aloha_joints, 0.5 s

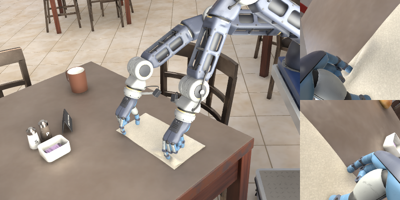R joints -3 77 44 48 -39 39 -15, 865 139 777, -9 -10 -99, 68 73 -13, 33, tips 13 8 105, 13 70 105, 5 36 62, -8 34 55. L joints -10 48 -27 111 24 2 18, 702 274 778, -9 -9 -99, -67 -73 13, 33, tips 13 -8 105, 13 -71 105, 5 -36 62, -8 -34 55. Torso joints 482. Camera 656 1148 1501, 11 -85 -52, -99 -8 -8
[-0.170, 0.839, -0.478, 1.936, 0.420, 0.029, 0.313, 0.41, 0.013, -0.008, 0.105, 0.013, -0.071, 0.105, 0.005, -0.036, 0.062, -0.008, -0.034, 0.055, -0.056, 1.351, 0.762, 0.831, -0.674, 0.682, -0.269, 0.41, 0.013, 0.008, 0.105, 0.013, 0.070, 0.105, 0.005, 0.036, 0.062, -0.008, 0.034, 0.055, 0.482]

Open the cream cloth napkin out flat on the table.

[-0.170, 0.839, -0.478, 1.936, 0.420, 0.029, 0.313, 0.41, 0.013, -0.007, 0.105, 0.013, -0.071, 0.105, 0.005, -0.036, 0.062, -0.008, -0.034, 0.055, -0.018, 1.309, 0.747, 0.938, -0.680, 0.632, -0.240, 0.41, 0.013, 0.008, 0.105, 0.013, 0.071, 0.105, 0.005, 0.036, 0.062, -0.009, 0.034, 0.055, 0.482]
